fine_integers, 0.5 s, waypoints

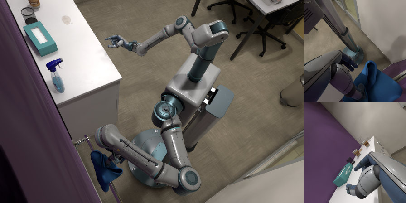R 672 -168 918, 55 83 -5, 83 -55 9, 23, tips 16 19 122, 15 76 123, 6 36 86, -9 31 79, -18 32 70. L 133 461 1057, 4 49 -87, 43 78 46, 49, tips 15 -14 118, 21 -78 123, 4 -77 123, -13 -78 119, -28 -79 107. Camera -8 662 2075, 15 -48 -87, -83 -54 15
67230,-16830,91760,-16574,-9860,-16489,2266,1558,1865,12237,1501,7633,12324,624,3628,8648,-882,3147,7852,-1850,3189,7018,13268,46104,105723,-6610,-28921,-7676,4896,1531,-1361,11762,2107,-7766,12273,380,-7749,12289,-1250,-7810,11912,-2791,-7947,10691

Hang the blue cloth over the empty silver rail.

67372,-16525,91698,-16610,-9890,-16461,2214,1550,1875,12238,1492,7624,12323,617,3637,8664,-914,3171,7739,-1824,3209,7059,13477,46747,103836,-6641,-28920,-7365,5605,1409,-572,11823,2104,-7760,12274,384,-7748,12292,-1269,-7855,11904,-2797,-7962,10680
